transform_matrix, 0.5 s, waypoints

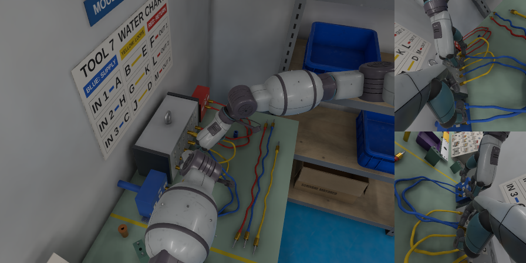R 713 -150 114, 34 -17 -93, 26 96 -8, 1, tips 27 42 133, 29 71 135, 9 56 78. L 684 14 123, 26 21 -94, -62 79 1, 13, tips 24 -35 134, 26 -82 135, 9 -54 93. Base. Camera 308 430 961, 42 -54 -73, -80 -60 0
right matrix: -0.904 0.264 0.337 0.713 0.218 0.961 -0.169 -0.150 -0.369 -0.079 -0.926 0.114; gripper: 0.001; thumb: 0.027 0.042 0.133; index: 0.029 0.071 0.135; middle: 0.009 0.056 0.078
left matrix: -0.743 -0.616 0.263 0.684 -0.578 0.788 0.213 0.014 -0.338 0.006 -0.941 0.123; gripper: 0.013; thumb: 0.024 -0.035 0.134; index: 0.026 -0.082 0.135; middle: 0.009 -0.054 0.093
base: 0.000 0.000 0.000

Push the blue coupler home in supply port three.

right matrix: -0.975 -0.052 0.215 0.731 -0.080 0.989 -0.125 -0.156 -0.206 -0.139 -0.969 0.126; gripper: 0.000; thumb: 0.028 0.055 0.126; index: 0.030 0.058 0.128
left matrix: -0.524 -0.824 0.213 0.664 -0.759 0.566 0.322 -0.005 -0.386 0.007 -0.922 0.150; thumb: 0.024 -0.034 0.134; index: 0.025 -0.081 0.135
